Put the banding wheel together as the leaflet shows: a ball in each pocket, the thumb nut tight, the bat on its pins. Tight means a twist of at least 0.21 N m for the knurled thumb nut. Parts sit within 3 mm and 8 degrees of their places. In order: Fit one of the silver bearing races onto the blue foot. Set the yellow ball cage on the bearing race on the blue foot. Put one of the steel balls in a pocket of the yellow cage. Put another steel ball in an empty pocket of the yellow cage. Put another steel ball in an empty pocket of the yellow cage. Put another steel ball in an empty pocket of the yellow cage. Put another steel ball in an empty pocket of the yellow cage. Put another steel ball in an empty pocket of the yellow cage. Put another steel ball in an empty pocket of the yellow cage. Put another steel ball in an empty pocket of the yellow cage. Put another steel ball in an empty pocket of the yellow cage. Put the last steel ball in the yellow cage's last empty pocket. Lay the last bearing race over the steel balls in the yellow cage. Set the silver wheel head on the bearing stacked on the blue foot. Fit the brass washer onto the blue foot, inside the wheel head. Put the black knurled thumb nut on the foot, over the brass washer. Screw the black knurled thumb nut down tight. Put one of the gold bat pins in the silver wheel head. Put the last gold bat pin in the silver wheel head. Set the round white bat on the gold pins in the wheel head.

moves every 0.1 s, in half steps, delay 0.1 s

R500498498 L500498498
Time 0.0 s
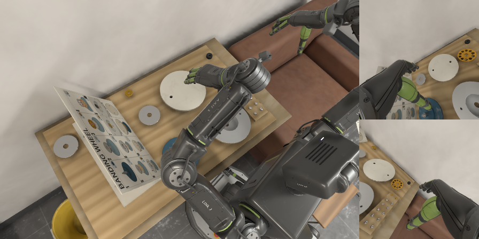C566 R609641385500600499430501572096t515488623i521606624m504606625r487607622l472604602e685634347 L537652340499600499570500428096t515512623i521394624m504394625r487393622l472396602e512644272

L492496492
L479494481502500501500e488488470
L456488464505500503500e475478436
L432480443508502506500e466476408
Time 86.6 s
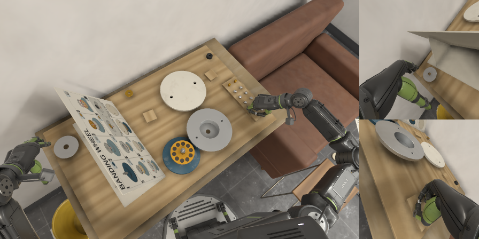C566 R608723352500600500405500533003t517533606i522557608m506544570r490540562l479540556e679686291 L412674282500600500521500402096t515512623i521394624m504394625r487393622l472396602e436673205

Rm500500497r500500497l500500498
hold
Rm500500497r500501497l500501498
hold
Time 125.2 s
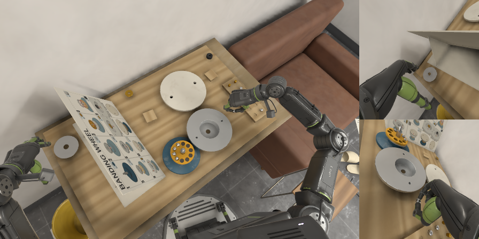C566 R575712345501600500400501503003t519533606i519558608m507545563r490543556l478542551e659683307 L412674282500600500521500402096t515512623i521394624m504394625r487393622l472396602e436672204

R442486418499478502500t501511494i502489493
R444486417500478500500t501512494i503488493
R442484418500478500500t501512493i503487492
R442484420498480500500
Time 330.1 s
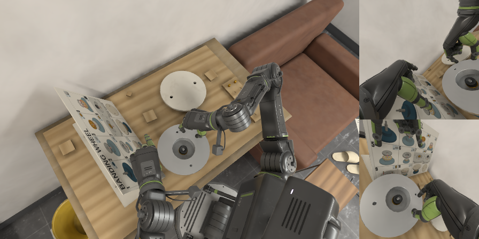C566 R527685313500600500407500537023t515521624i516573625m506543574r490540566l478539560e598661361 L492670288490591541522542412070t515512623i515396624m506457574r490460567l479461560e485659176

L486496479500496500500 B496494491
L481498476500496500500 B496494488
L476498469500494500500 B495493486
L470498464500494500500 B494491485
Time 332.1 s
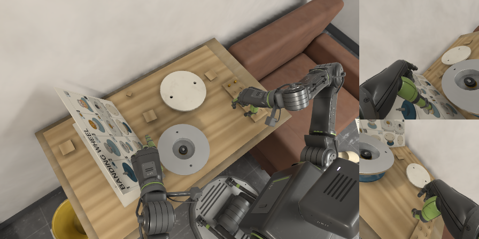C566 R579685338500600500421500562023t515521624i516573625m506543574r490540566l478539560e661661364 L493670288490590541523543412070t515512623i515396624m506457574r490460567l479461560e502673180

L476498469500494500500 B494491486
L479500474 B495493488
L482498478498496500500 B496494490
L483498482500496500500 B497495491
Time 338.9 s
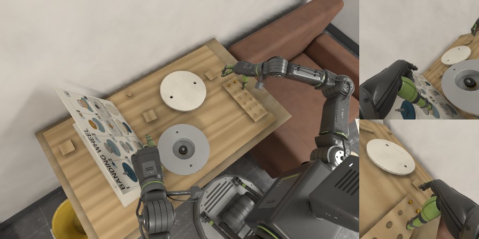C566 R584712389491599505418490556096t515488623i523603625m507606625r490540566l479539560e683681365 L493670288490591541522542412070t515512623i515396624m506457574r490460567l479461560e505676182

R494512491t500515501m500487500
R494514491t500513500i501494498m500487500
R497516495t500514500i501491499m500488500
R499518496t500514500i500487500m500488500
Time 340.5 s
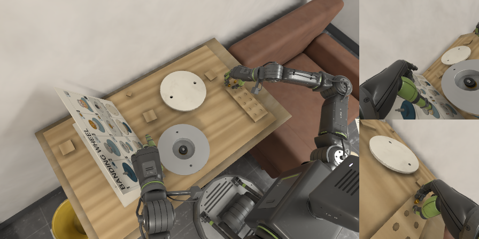C566 R582718387491599505418490556017t515531624i524563625m506563625r490540566l478539560e682682365 L493670288490591541522542412070t515512623i515396624m506457574r490460567l479461560e505676182

Rt500504500i500495500
Rt500504500i500495500m500495500
Rt500504500i500495500m500495500
Rt500504500i500494500m500495500
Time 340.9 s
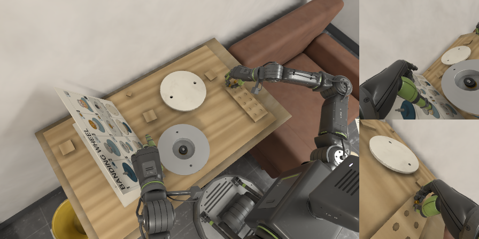C566 R582718387491599505418490556006t515535625i524556626m506557625r490540566l478539560e682682365 L493670288490591541522542412070t515512623i515396624m506457574r490460567l479461560e505676182

Rt500501500i500497500m500499500
Rt500506498i499498499m500498499r500500499l501500499
Rt501511496i498497498m499496497r500500497l501501498
Rt501514495i498495497m499494496l501500497
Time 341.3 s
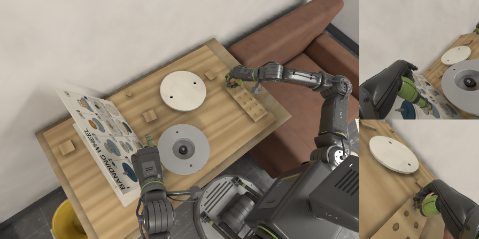C566 R582718387491599505418490556004t515537624i524555626m506556626r490540565l479539559e682682365 L493670288490591541522542412070t515512623i515396624m506457574r490460567l479461560e505676182

Rt501512496r500500497l501500497
Ri499492497m500493497r500500497
Rr500500497l500500498
Rr500500497l500500498
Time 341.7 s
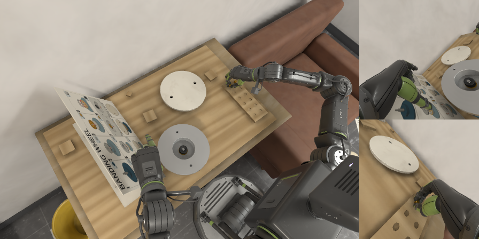C566 R582718387491599505418490556003t516538624i524554625m506556625r490540562l479539556e682682365 L493670288490591541522542412070t515512623i515396624m506457574r490460567l479461560e505676182

R502498501
Ri498495498r500501497l500501498
R502498500
Rt500510497l500501498
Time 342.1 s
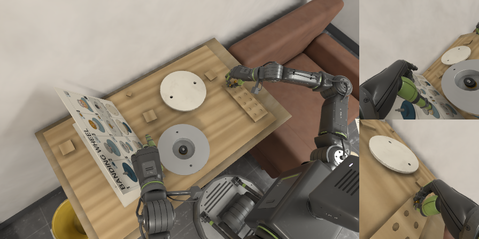C566 R582718388491599505418490556002t516538624i524554625m506556625r490540558l479540553e682682365 L493670288490591541522542412070t515512623i515396624m506457574r490460567l479461560e505676182

Rt500508498i499496499m500495498r500501498
Rl500501499
Rr500501499l500501499
Rr499502499l500501499
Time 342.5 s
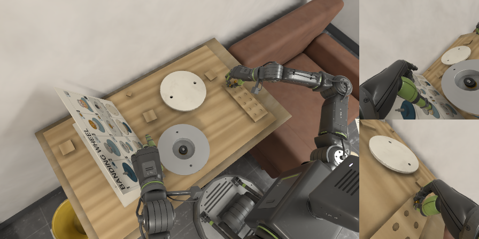C566 R582718388491599505418490556003t515537624i524554626m507556625r490541556l478541551e682682365 L493670288490591541522542412070t515512623i515396624m506457574r490460567l479461560e505676182

hold
hold
R501486498
R501474496
R493466481
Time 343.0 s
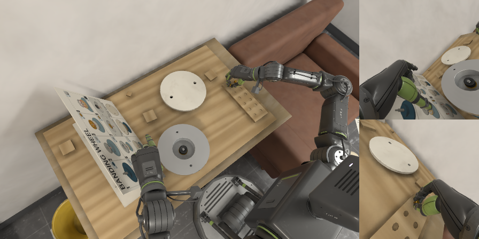C566 R582715387491599505418490556003t515537624i524554626m507556625r490543556l478542551e682682365 L493670288490591541522542412070t515512623i515396624m506457574r490460567l479461560e505676182

R482466463502496500500
R467466434502494500500
R454464411500492500500e455474510
R446462396500490500500t500509497m499494497e442464509
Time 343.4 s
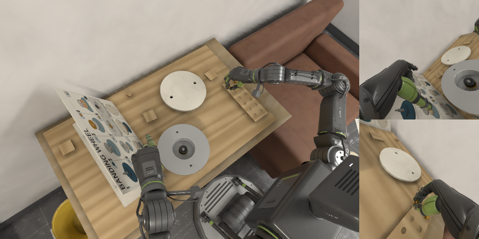C566 R575708374491599506416489553003t515537624i524554626m507556625r490543556l478542551e675678367 L493670288490591541522542412070t515512623i515396624m506457574r490460567l479461560e505675182

R445460392500490500500t500511496i499495498m499493497
R444460388498490500500t501512496i498494498m499492497
R444460388498490500500
R447460390500490500500e410454488
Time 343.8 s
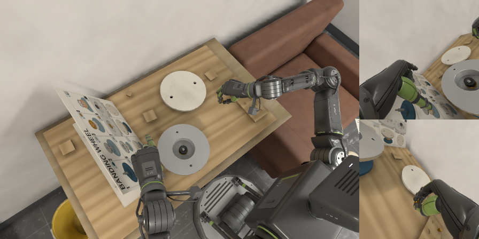C566 R562699350491599505412490546002t515538624i524554626m506556626r490543556l478542551e657670367 L493670288490591541522542412070t515512623i515396624m506457574r490460567l479461560e505676182

R447460390500488500500m500493496e410450480
R447460390498488500500e408452472
R447460390498490500500
R447460392500490500500
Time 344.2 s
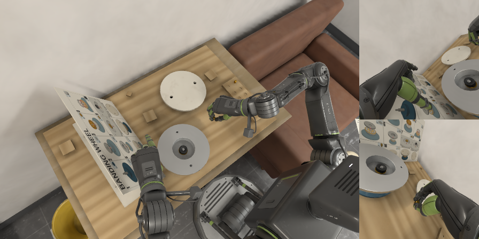C566 R550691326491600504408490539002t516538624i523554626m506556625r490543556l478542551e637659361 L493670288490591541522542412070t515512623i515396624m506457574r490460567l479461560e505675182

R447460392500490502500
R447460390499490502500
R447462392498490500500e422460429
R451468399500490500500
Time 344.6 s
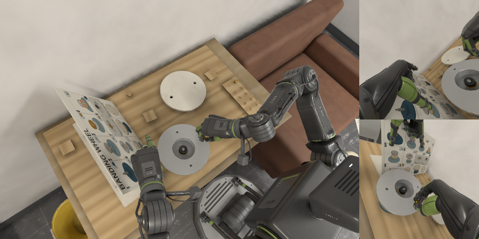C566 R537683302491600503406490532002t516538624i523554626m506556625r490543556l478542551e617650348 L493670288490591541523542412070t515512623i515396624m506457574r490460567l479461560e505676182

R458482410500492502500
R472512439499494502500
R485538467t500511496
R495544489
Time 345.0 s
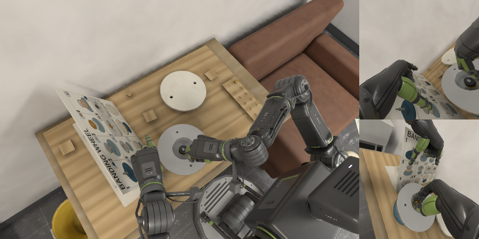C566 R529685287490599503405490528002t516538624i523554626m506556625r490543556l478542551e607649339 L493670288490591541523542412070t515512623i515396624m506457574r490460567l479461560e505676182

R501534498
R504518499
hold
hold
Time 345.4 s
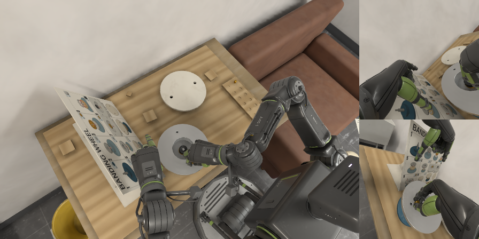C566 R529690287490599502405490528002t515538624i523554626m506556625r490543556l478542551e606651339 L493670288490591541522542412070t515512623i515396624m506457574r490460567l479461560e505676182

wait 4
R502498501
R503498503t499511496
hold
hold
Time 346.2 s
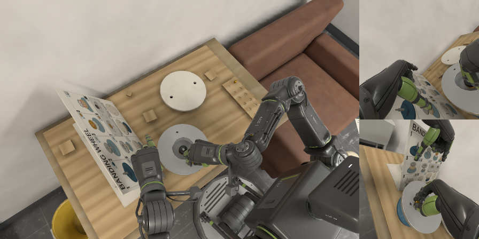C566 R529690287490599502405490528002t515538624i523554626m506556625r490543556l478542551e606651340 L493670288490591541522542412070t515512623i515396624m506457574r490460567l479461560e505676182

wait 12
R503498497
R503500497
R503504495
R503506495
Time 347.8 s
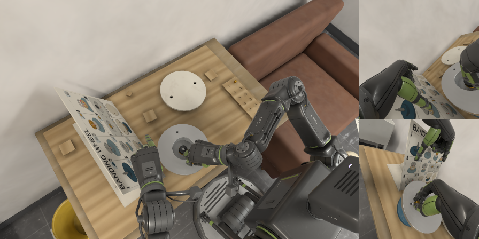C566 R529690287490599502405490528002t515538624i523554626m506556625r490543556l478542551e606651339 L493670288490591541522542412070t515512623i515396624m506457574r490460567l479461560e505676182

R503504495
R503504495
R503506495
R501506496
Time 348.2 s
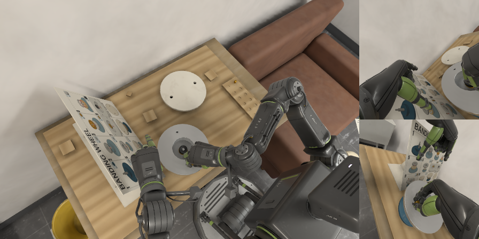C566 R529692286490599503405490528002t515538624i523554626m506556625r490543556l478542551e605652339 L493670288490591541522542412070t515512623i515396624m506457574r490460567l479461560e505676182

R501504498
R504504499
R504504501
R502502501
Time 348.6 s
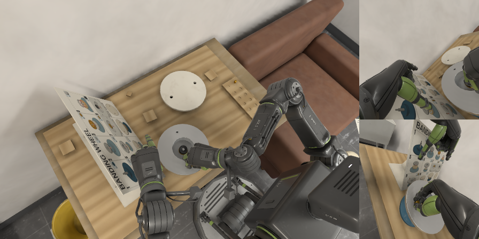C566 R529693285490599503405490528002t515538624i523554626m506556625r490543556l478542551e605653339 L493670288490591541522542412070t515512623i515396624m506457574r490460567l479461560e505676182

R502502500
R504504499
R504504499
R502504500e499494496
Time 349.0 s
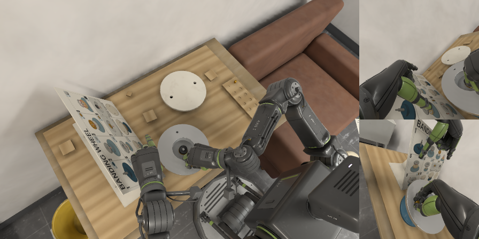C566 R529695285490599503405490528002t515538624i523554626m506556625r490543556l478542551e604653339 L493670288490591541522542412070t515512623i515396624m506457574r490460567l479461560e505676182

R502504500e499494496
R504504501e498500499
R504504501
R502498500
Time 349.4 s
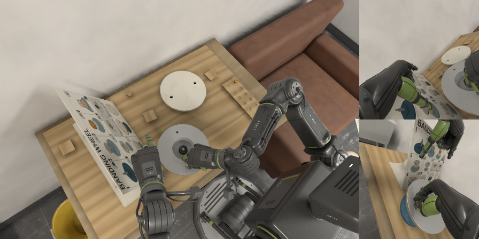C566 R529695285490599502405489528002t515538624i523554626m506556625r490543556l478542551e605652339 L493670288490591541522542412070t515512623i515396624m506457574r490460567l479461560e505675182

hold
hold
hold
R504498501
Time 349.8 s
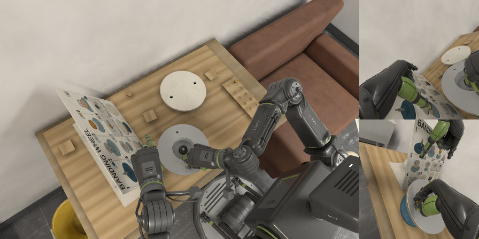C566 R529695285490599502405490528002t515538624i523554626m506556625r490543556l478542551e604652339 L493670288490591541522542412070t515512623i515396624m506457574r490460567l479461560e505675182

hold
hold
hold
hold
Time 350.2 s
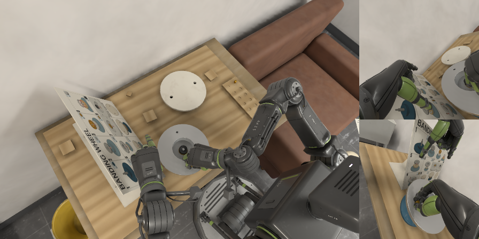C566 R529695285490599502405490528002t515538624i523554626m506556625r490543556l478542551e605652339 L493670288490591541522542412070t515512623i515396624m506457574r490460567l479461560e505675182

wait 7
Rt500507498i499496498m500494497
Rt500502499i500499499m500498499
Rt500499500i500501500m500501500
Rt500497500i500503500m500504500
Rt500495500i500506500m500505500
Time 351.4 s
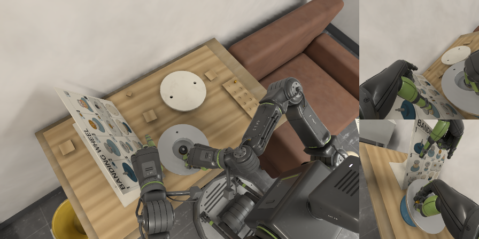C566 R529695285490599502405490528007t515536624i524556625m506559625r490543556l478542551e605652339 L493670288490591541522542412070t515512623i515396624m506457574r490460567l479461560e505675182

Rt500490500i501513500m500509500r500499502l500499501
Rt501489500i500509500m500506500r500498506l501498505
Rt501489501r500499505l501498504
R504498499t501492501i499500500m501500500r501497504l501498504
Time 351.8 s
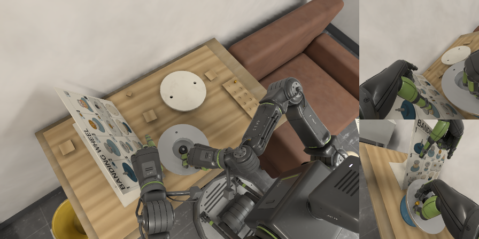C566 R529695285490599502405490528024t515527623i524566625m506566625r490541560l478540555e605652339 L493670288490591541522542412070t515512623i515396624m506457574r490460567l479461560e505675182

R504498499i500499500r500498504l500499505
R502496500r500499503
R502492500r500500502
R504486501t501499501r500501501
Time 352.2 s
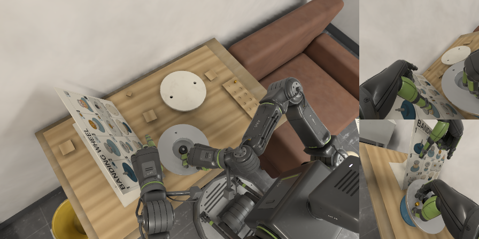C566 R529694285490599502404490528028t515522624i524565625m507566625r490539564l478539559e605652339 L493670288490591541522542412070t515512623i515396624m506457574r490460567l479461560e505675182

R504478501t500504500r500501501
R502470500t500506500r500501501
R502466500
R505462505r500500501
